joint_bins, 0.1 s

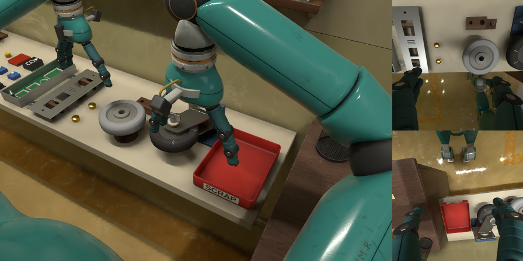R joints 135 42 -50 103 117 -115 11, 370 -14 256, 0 0 -100, 0 100 0, 126, tips 0 -75 146, 12 74 147, -12 74 147. L joints 103 93 -40 100 -74 115 -52, 468 373 194, 0 0 -100, 0 -100 0, 126, tips 0 75 145, 12 -74 147, -12 -74 147. Torso joints 330. Base. Camera 62 -219 624, 61 40 -69, 55 -83 1

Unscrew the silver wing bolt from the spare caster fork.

128 129 129 129 129 128 129 255 128 128 128 128 128 128 128 128 128 129 128 128 129 128 128 129 255 128 128 128 128 128 128 128 128 128 128 134 136 129
